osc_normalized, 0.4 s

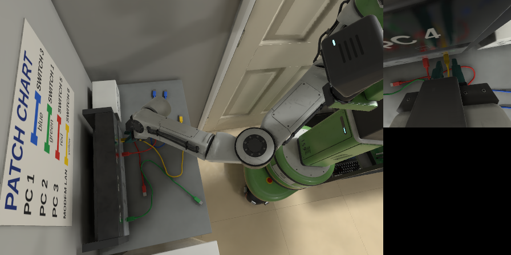R 938 136 73, 49 11 -86, 21 -98 0, 25. Base. Camera 779 457 919, -9 -41 -91, -99 -4 12

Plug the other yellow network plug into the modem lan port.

[-0.270, -0.146, 0.032, 0.004, -0.006, -0.526, 0.39, 0.000, 0.000, 0.000]
